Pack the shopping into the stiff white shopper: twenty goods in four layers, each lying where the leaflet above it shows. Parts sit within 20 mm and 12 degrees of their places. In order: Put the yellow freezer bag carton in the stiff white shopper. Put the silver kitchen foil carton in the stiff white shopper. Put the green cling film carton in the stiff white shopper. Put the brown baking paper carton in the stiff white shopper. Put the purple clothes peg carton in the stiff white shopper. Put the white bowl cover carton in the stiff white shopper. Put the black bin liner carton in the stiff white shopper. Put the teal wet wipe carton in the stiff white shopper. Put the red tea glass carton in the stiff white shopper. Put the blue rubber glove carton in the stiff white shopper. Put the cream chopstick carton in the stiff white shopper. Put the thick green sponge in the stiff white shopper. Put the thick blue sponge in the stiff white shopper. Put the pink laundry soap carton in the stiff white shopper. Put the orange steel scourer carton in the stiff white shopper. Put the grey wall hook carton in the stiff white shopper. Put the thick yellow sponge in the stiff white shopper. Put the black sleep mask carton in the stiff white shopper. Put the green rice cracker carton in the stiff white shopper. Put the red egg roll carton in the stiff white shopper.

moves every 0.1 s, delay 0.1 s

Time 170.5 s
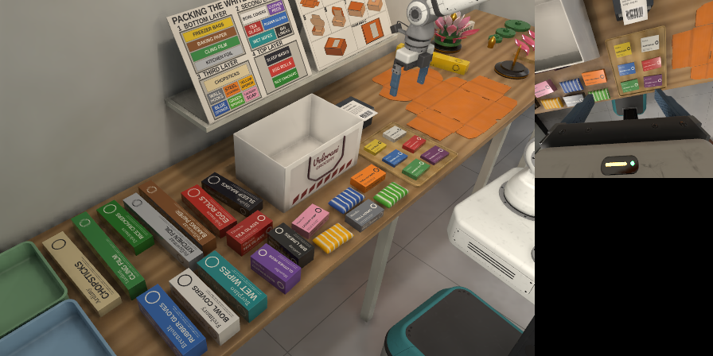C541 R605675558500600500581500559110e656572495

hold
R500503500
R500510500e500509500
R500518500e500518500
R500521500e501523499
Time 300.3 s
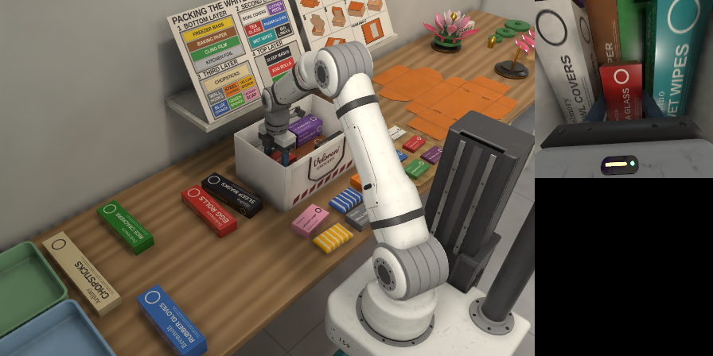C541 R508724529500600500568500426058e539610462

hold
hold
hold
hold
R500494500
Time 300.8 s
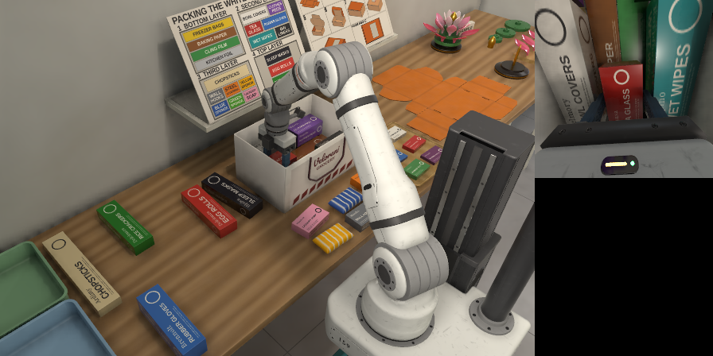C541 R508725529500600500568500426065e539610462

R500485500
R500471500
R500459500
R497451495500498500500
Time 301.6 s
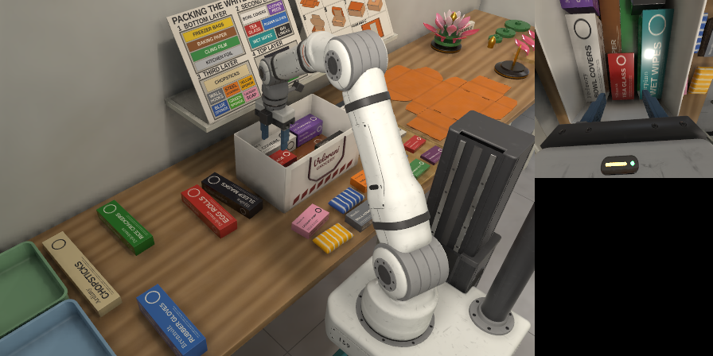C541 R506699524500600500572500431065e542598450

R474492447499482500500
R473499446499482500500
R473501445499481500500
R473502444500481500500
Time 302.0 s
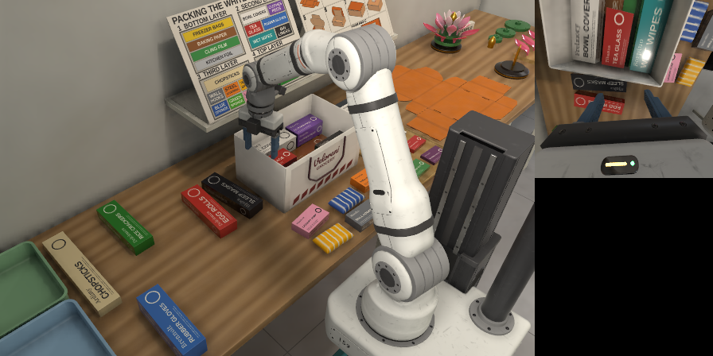C541 R496695504500600500587500450072e541591436

R473504445500481500500
R473506446499481500500
R473507446499481500500
R474509445499481500500
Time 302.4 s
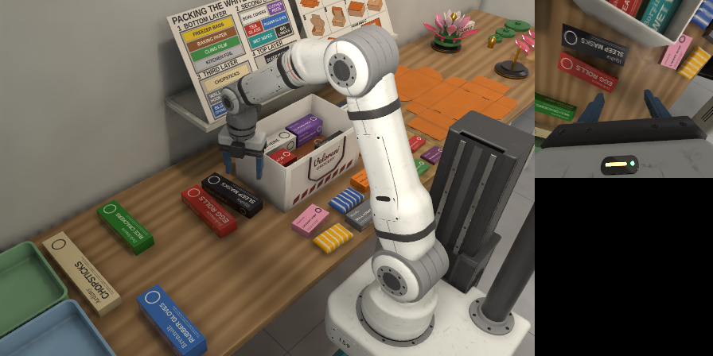C541 R485696482501600501597500475072e539587426

R474510446499482501500
R473512447499482501500
R473514447500481500500
R474516447500481500500
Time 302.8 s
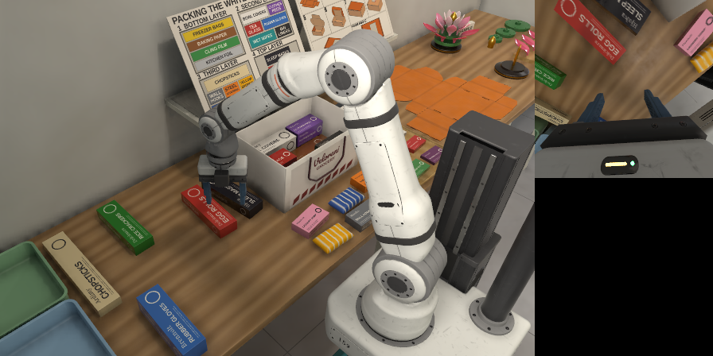C541 R474700460500600500600500500072e535586418

R474517447499481500500
R475518448499482501500
R474519448499482500500
R474520448499481500500
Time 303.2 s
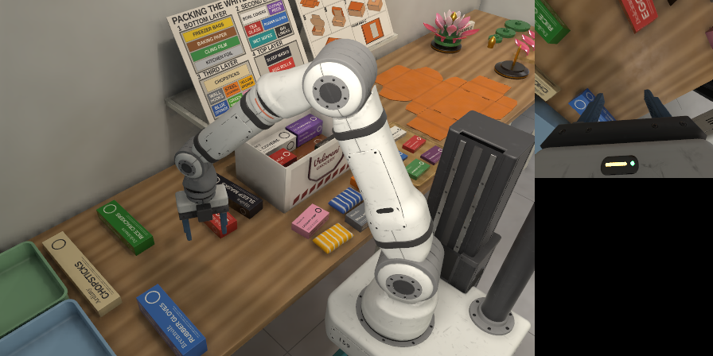C541 R463707438500600500596500527072e528588411

R474520449499481500500
R474520449500482501500
R474519449500482501500
R477517454499484501500
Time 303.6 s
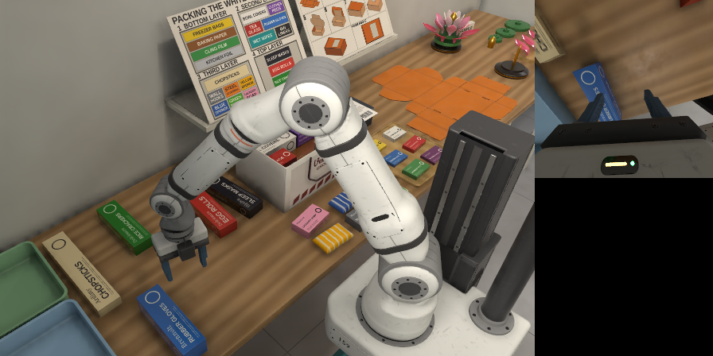C541 R453715417501600501586499550072e518592404

R483513465499487500500
R489508479499492500500
R495504490
R498501496500499501500
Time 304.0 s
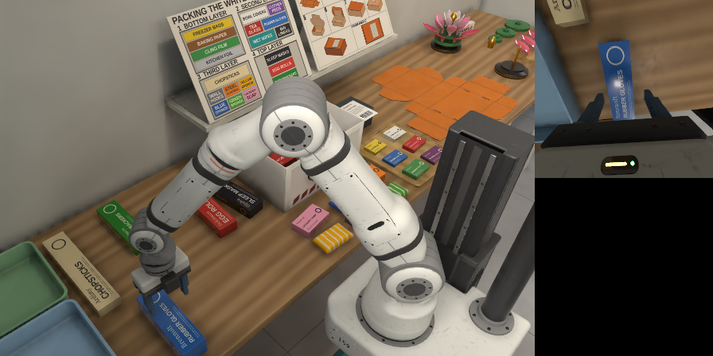C541 R446721402501600500575499566072e511596398

hold
hold
hold
hold
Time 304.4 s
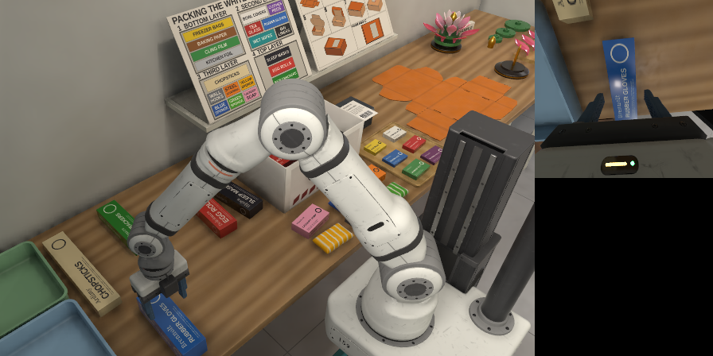C541 R445721401500600500575500566072e511596398

hold
R499509500
R499520501
R500530500499500499500
R500532500
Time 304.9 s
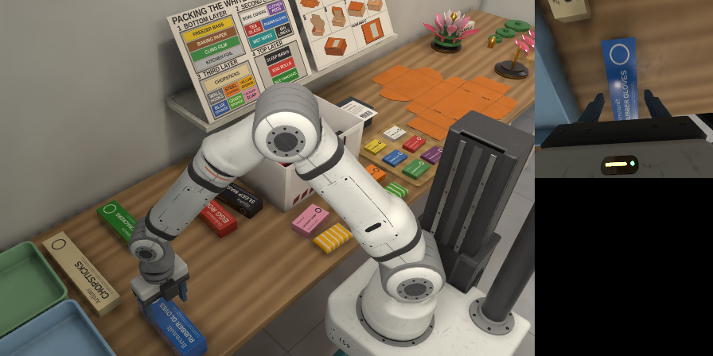C541 R445726402500600500575500566072e508598398

R500528500
R500521500
R500512500
hold
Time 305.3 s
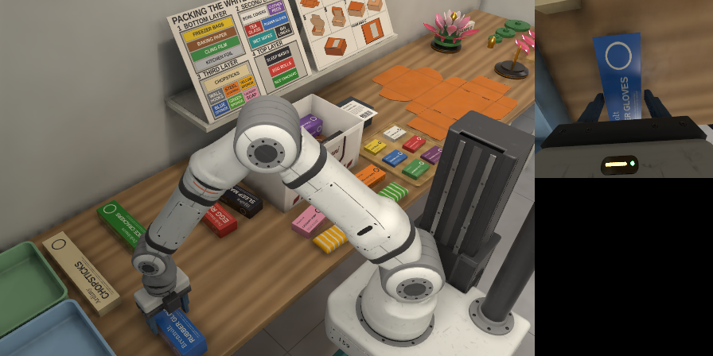C541 R445736401501600499575500566072e502604398

hold
R500499500500500500480
hold
hold
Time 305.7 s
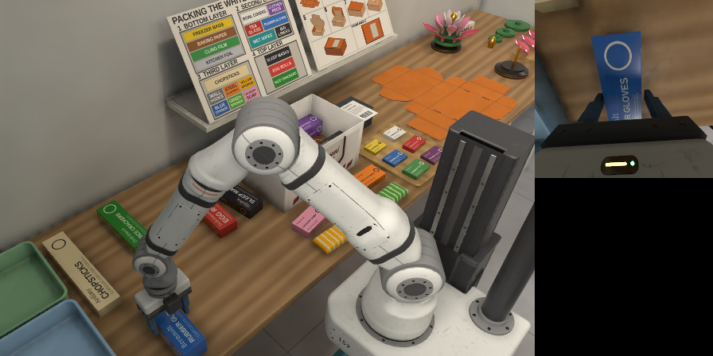C541 R445737401501600499575500566068e501605398

hold
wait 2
R501498500500500500492
R500491500
R500482500
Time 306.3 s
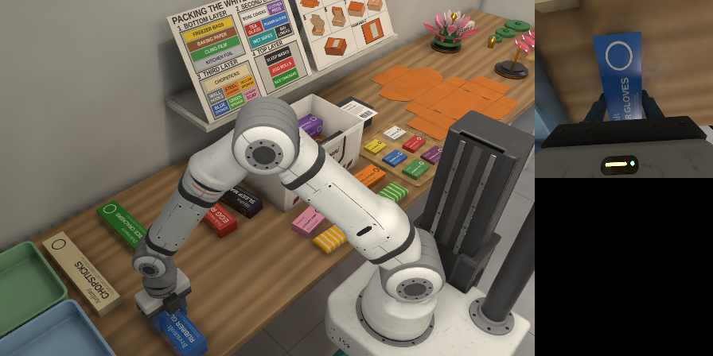C541 R445737401501600500575500566058e501604398

R500469501500500501504
R500461501
R500463500500500500500
R500473500
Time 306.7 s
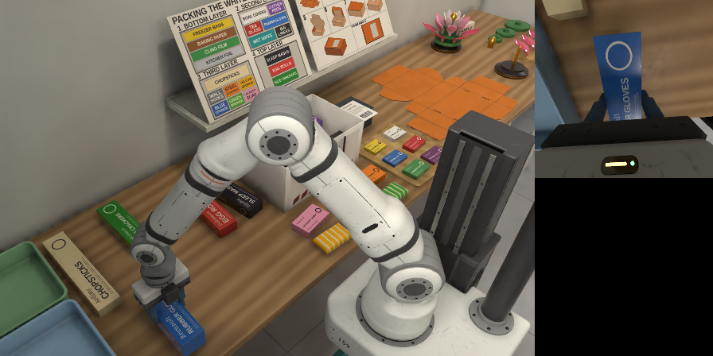C541 R445726402500600500575501566057e508599398

R500486500
hold
hold
hold
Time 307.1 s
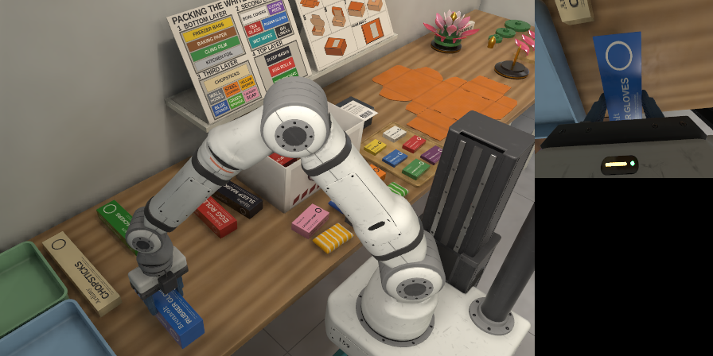C541 R445719402500600500575500566057e512596398

hold
hold
R504495508500502500500
R510490517500505500500
R517482530500509500500
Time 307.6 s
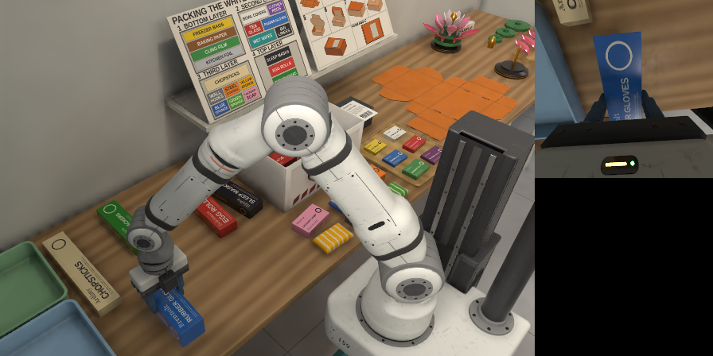C541 R446718403500600500576500565057e512595398

R522477538500512500500
R526474544500513500500
R527474546501514500500
R527475546501514499500
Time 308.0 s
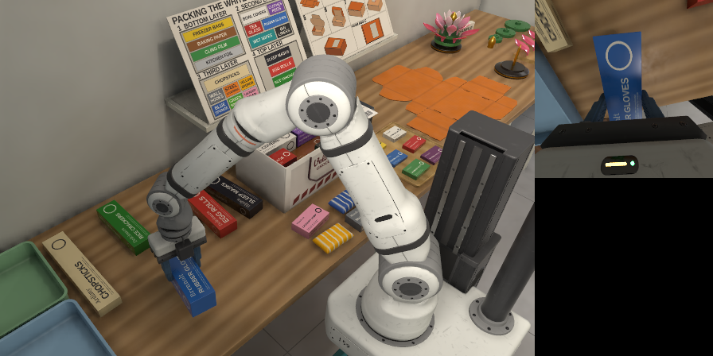C541 R455709419500600499585501552057e522590404

R527476547501514499500
R527478547500514499500
R528479548500514500500
R528481548500514500500
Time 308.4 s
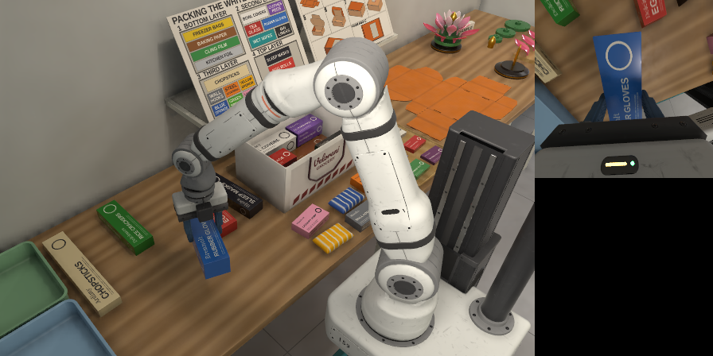C541 R467699440500600499595500532057e535585410

R528482549501514499500
R528484550501514499500
R528486550501514499500
R529488550500515500500
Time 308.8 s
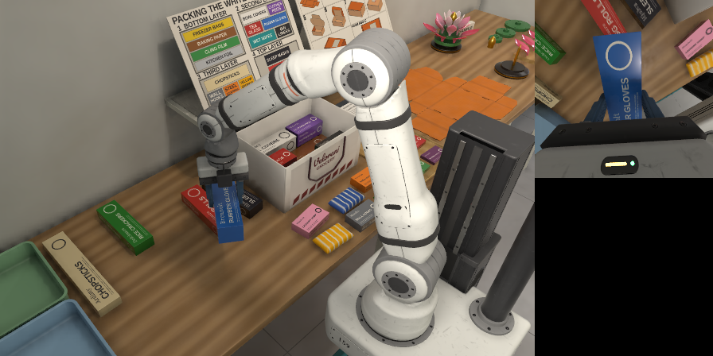C541 R477693457500600499599500515057e541583413

R528488550501515500500
R529490551501514500500
R529492551501514499500
R529495551500514499500
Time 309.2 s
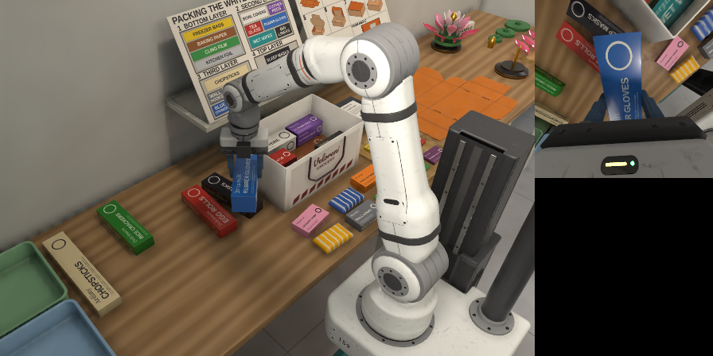C541 R489688478500600500600500495057e545583419

R529496552500514499500
R529498552500514500500
R529499551501514500500
R529500551501514500500
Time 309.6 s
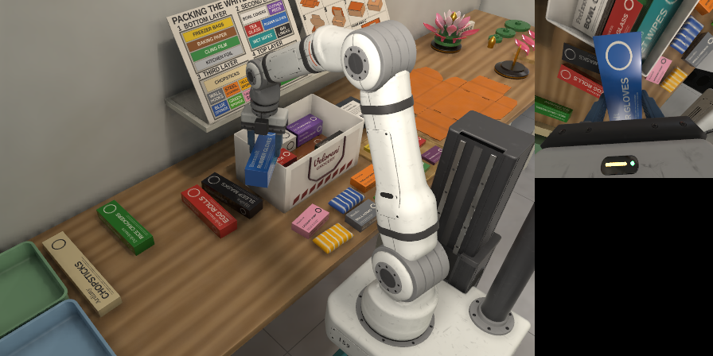C541 R501687498500600499597500475057e546586428

R529499551501514499500
R529500552500514499500
R529500551500514500500
R529500551501514500500
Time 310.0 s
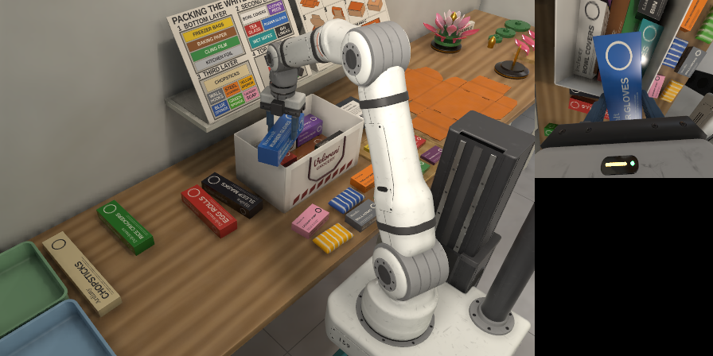C541 R513687519500600499590499457057e548591440

R530500551501514500500
R529500551501513500500
R529501551501513500500
R529500550501513499500
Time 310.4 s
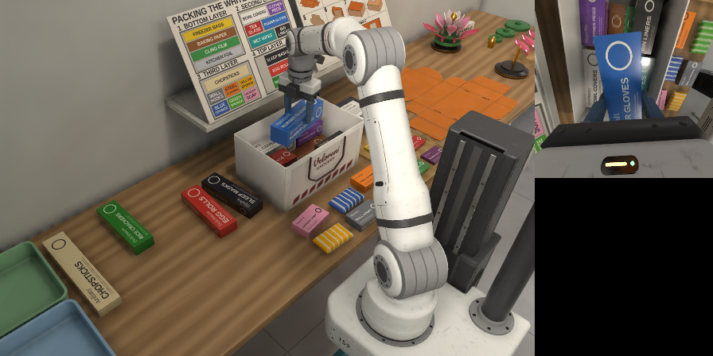C541 R525687539500600499580500440057e551598453

R528500548500513499500
R522500539500511500500
R515500527501507500500
R508499513501504500500
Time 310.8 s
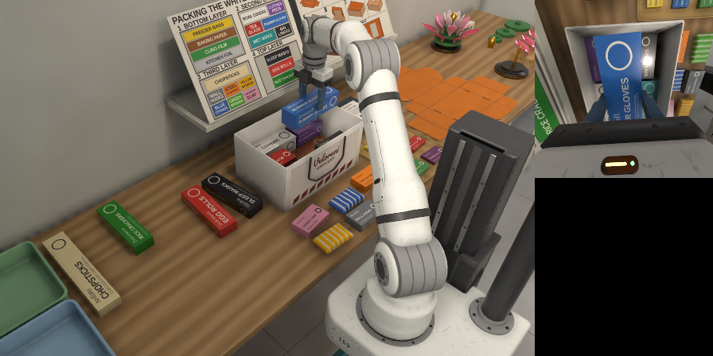C541 R535687557500600499569499428057e554610467

R503499505
hold
hold
R499499500
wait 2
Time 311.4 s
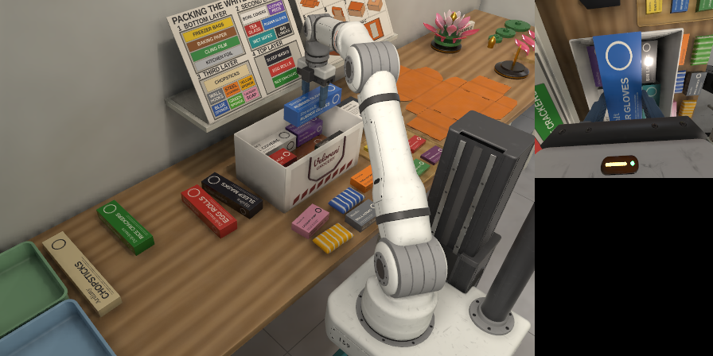C541 R537687559500600500568500426057e554613470

R500510498
R501521497
R501538497
R500547498
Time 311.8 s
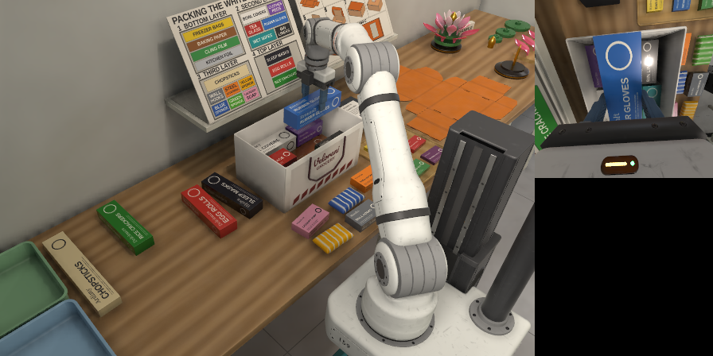C541 R537691559500600500568500426057e554613470

R500551499
R500546499
R502535497
R505524494
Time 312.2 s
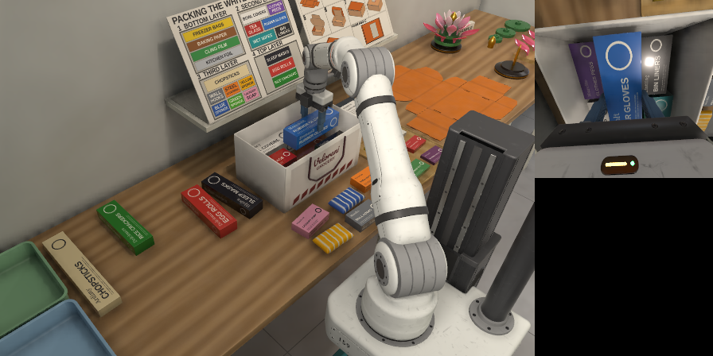C541 R537710559500600500568499426057e554618474

R509511490
R512504487
R510499489
hold
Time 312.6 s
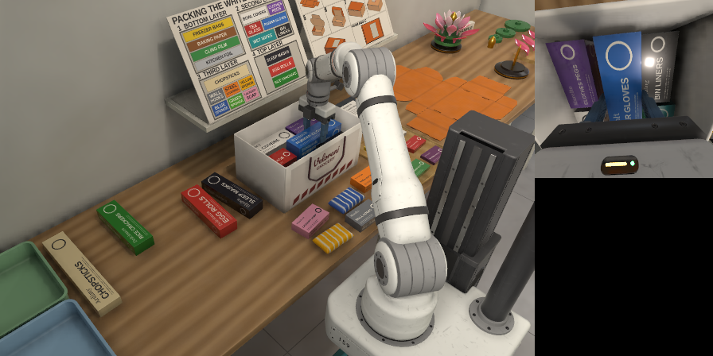C541 R541717555500600500568500426057e555616473

R496497505
R489497512
R490505510
R496514503
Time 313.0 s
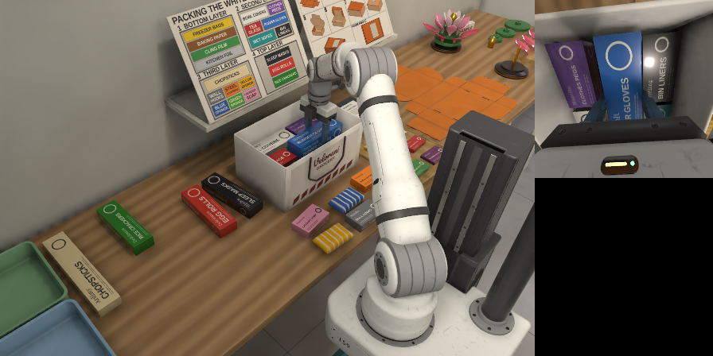C541 R539716556500600500568500426057e555618474

R501519499
R501518499
R500513500
R500506500
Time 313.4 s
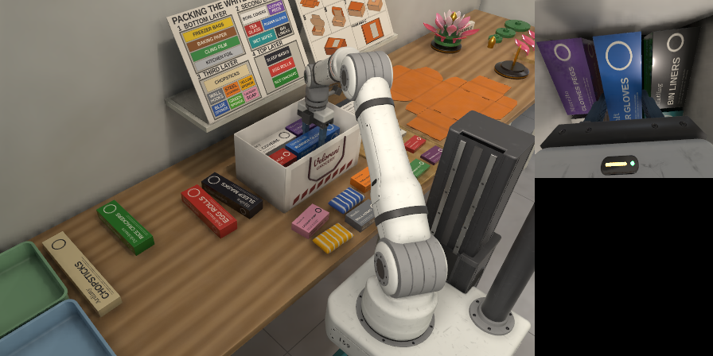C541 R539723557500600500568500426057e554621476

hold
hold
R500502500500500499514
R500502500500500500508
hold
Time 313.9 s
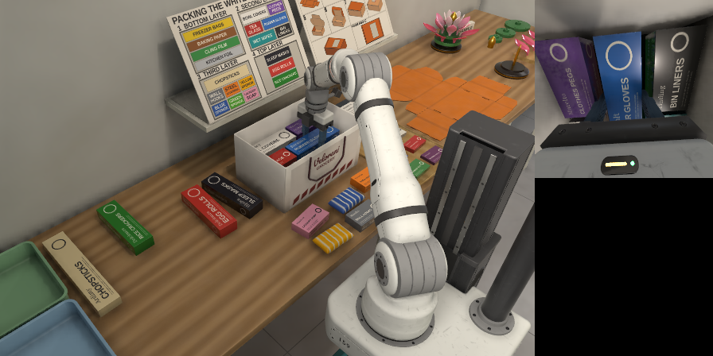C541 R539724557500600499568500426057e554622477

hold
R500499499
R500490499
R500480500
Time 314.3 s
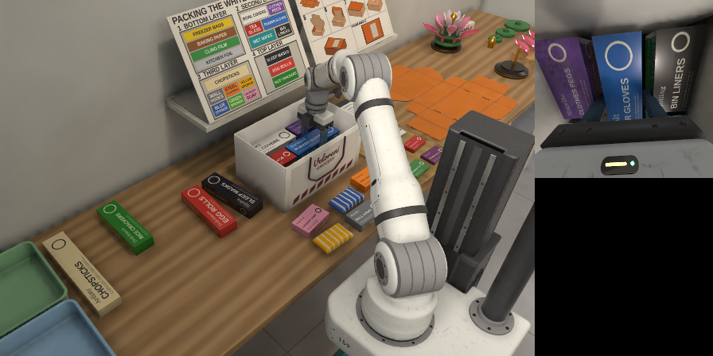C541 R539724557500600500568500426065e554622477

R500467501
R498458500
R493450496500499499500
R486449490500496499507
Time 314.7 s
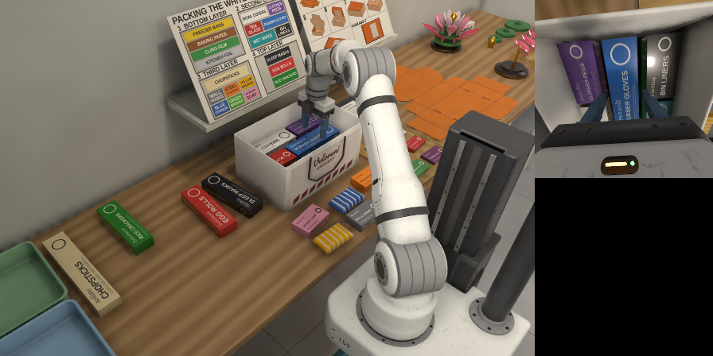C541 R538711557500600500568500426065e554617473

R475457481500492500500
R465471473500490500500
R457485467500488500500
R453494465500487500500
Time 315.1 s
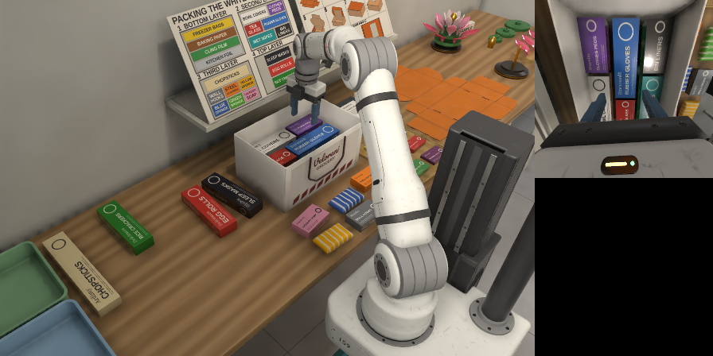C541 R527695548501600500575500434065e551608465

R453499464500486500500
R454500465500486500500
R453500465500486500500
R453500464500486500500
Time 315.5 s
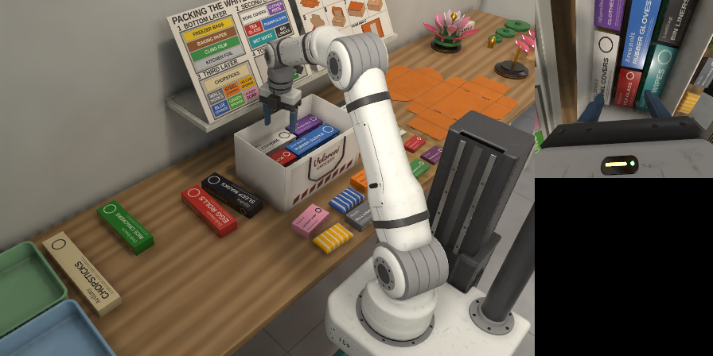C541 R508695534501600501587500450072e544602456

R453500464500486500500
R454500464500487500500
R454501465500487500500
R453503465500486500500
